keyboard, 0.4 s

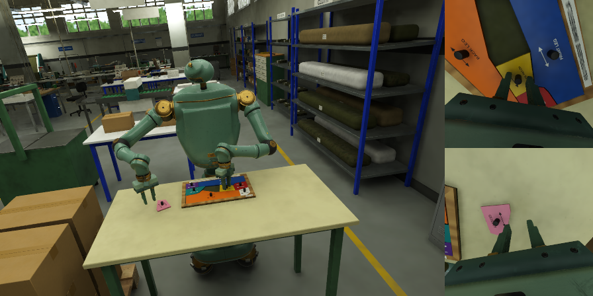R -431 709 1084, 0 100 1, -80 0 -60, 34. L -47 745 1218, 0 100 -1, 61 1 79, 31. Base. Camera 768, -4 39 92, 100 9 0

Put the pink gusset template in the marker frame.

L> r9 w1
